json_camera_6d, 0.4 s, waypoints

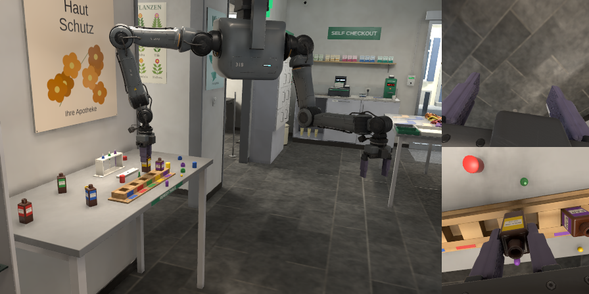R -359 56 1711, -3 97 24, 32 -22 92, 33. L 641 112 1494, -3 97 24, -97 3 -25, 94. Base. Camera 1473, 3 -97 -24
{"right": {"position": [-0.359, 0.056, 1.711], "rotation": [-0.947, -0.106, 0.302, 0.318, -0.215, 0.923], "gripper": 0.033}, "left": {"position": [0.641, 0.112, 1.494], "rotation": [0.250, 0.240, -0.938, -0.968, 0.030, -0.251], "gripper": 0.094}, "base": [0.000, 0.000, 0.000]}

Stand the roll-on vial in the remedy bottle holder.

{"right": {"position": [-0.336, 0.059, 1.730], "rotation": [-0.947, -0.103, 0.305, 0.321, -0.218, 0.922], "gripper": 0.000}, "left": {"position": [0.641, 0.112, 1.494], "rotation": [0.251, 0.240, -0.938, -0.968, 0.030, -0.251], "gripper": 0.094}, "base": [0.000, 0.000, 0.000]}
